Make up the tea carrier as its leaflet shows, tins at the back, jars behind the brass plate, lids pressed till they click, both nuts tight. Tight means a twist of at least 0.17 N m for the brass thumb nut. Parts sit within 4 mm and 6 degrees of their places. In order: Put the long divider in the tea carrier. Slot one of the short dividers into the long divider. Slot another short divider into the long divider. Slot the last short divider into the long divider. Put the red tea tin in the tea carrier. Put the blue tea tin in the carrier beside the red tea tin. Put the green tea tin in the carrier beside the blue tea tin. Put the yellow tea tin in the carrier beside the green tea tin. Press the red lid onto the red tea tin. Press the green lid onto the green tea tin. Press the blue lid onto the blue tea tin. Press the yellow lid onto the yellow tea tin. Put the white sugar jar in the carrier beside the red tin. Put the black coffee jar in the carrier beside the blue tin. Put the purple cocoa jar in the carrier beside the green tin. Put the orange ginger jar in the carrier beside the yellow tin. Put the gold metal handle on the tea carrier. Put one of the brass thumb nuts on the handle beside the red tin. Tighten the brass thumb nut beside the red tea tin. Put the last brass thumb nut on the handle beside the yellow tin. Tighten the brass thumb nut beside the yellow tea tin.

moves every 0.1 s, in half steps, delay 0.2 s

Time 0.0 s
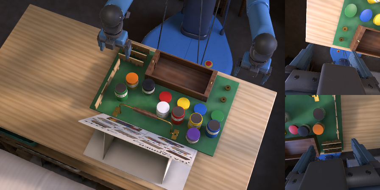C565 R472847458500600500406500533094e494807533 L600853434500600500406500533094e608817510

hold
B502499499
B506495496
B512490491
B517486487
L492500497 B522483484
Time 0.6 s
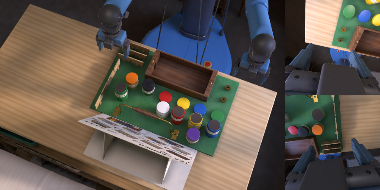C565 R469846459500600500406500534094e493808532 L597852433500600500406500534094e606817509

B526480482
B528478480
B529477479
B529477479
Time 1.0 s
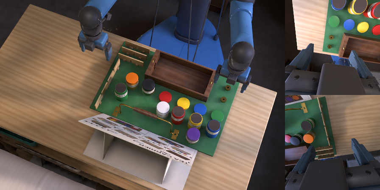C565 R451847456500600500408500539094e480807530 L577852425500600500408500539094e592817501

B527479481
R500498502 B524481483
B520484485
B515487488
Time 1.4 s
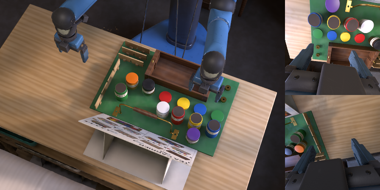C565 R429847455500600500411500545094e463807527 L553853416500600500410500545094e573817492

B510492492
hold
hold
hold
